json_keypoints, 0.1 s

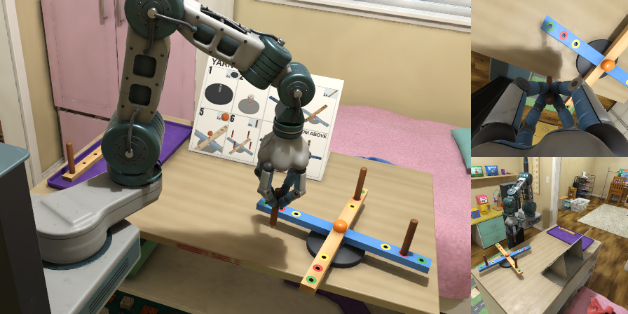R 321 -341 169, 0 1 -100, -40 -91 -1, 10, tips 0 -15 156, 15 0 157, 0 15 157, -14 0 157. Base. Camera -529 -485 773, 82 24 -51, 32 -95 7
{"arm": {"points": [320.9, -342.2, 288.8, 327.2, -327.5, 168.9, 315.0, -355.1, 168.7], "thumb": [0.0, -14.5, 156.4], "index": [14.8, 0.0, 156.9], "middle": [0.0, 14.6, 156.9], "ring": [-14.3, 0.0, 156.9]}, "base": [0.0, 0.0, 0.000]}

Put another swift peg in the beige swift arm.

{"arm": {"points": [300.4, -385.6, 287.1, 305.2, -377.2, 167.0, 295.6, -394.8, 167.1], "thumb": [0.0, -4.7, 151.4], "index": [-2.8, 0.0, 147.0], "middle": [0.0, -3.3, 146.9], "ring": [2.5, 0.0, 147.8]}}
